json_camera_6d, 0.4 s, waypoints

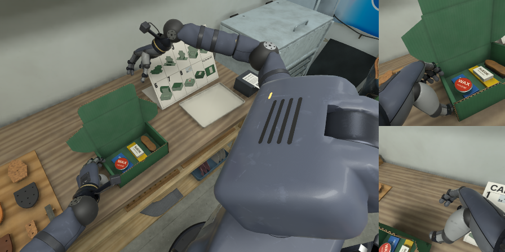R -204 -197 785, -36 88 31, -70 -48 53, 67, tips 15 6 124, 24 88 126, 6 88 125, -10 40 67, -21 39 60. L -295 167 727, 13 21 97, 60 76 -24, 66, tips 14 -8 124, 23 -92 124, 4 -87 125, -13 -88 121, -28 -90 109. Base. Camera 1578, 4 -63 -78
{"right": {"position": [-0.204, -0.197, 0.785], "rotation": [-0.615, 0.028, -0.788, -0.701, -0.475, 0.531], "gripper": 0.067, "thumb": [0.015, 0.006, 0.124], "index": [0.024, 0.088, 0.126], "middle": [0.006, 0.088, 0.125], "ring": [-0.010, 0.040, 0.067], "little": [-0.021, 0.039, 0.060]}, "left": {"position": [-0.295, 0.167, 0.727], "rotation": [0.788, -0.616, 0.025, 0.602, 0.760, -0.245], "gripper": 0.066, "thumb": [0.014, -0.008, 0.124], "index": [0.023, -0.092, 0.124], "middle": [0.004, -0.087, 0.125], "ring": [-0.013, -0.088, 0.121], "little": [-0.028, -0.090, 0.109]}, "base": [0.000, 0.000, 0.000]}

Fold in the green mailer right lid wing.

{"right": {"position": [-0.223, -0.209, 0.776], "rotation": [-0.676, 0.081, -0.733, -0.677, -0.461, 0.574], "gripper": 0.068, "thumb": [0.015, 0.006, 0.124], "index": [0.024, 0.087, 0.125], "middle": [0.006, 0.088, 0.125], "ring": [-0.010, 0.040, 0.067], "little": [-0.022, 0.039, 0.060]}, "left": {"position": [-0.296, 0.174, 0.736], "rotation": [0.778, -0.627, 0.037, 0.611, 0.741, -0.278], "gripper": 0.064, "thumb": [0.015, -0.007, 0.124], "index": [0.021, -0.087, 0.125], "middle": [0.004, -0.087, 0.125], "ring": [-0.013, -0.088, 0.121], "little": [-0.028, -0.090, 0.109]}, "base": [0.000, 0.000, 0.000]}
